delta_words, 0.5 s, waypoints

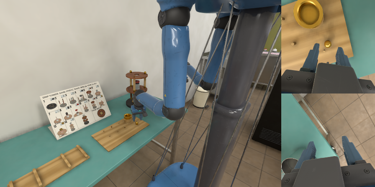R 363 496 1259, -9 97 24, 93 0 36, 65. L -18 597 883, -8 96 27, 95 -1 31, 42. Base. Camera 662, 0 41 91, 100 -1 0

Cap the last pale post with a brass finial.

R right 0 L left 2 down 40 away 11 tipaway 0
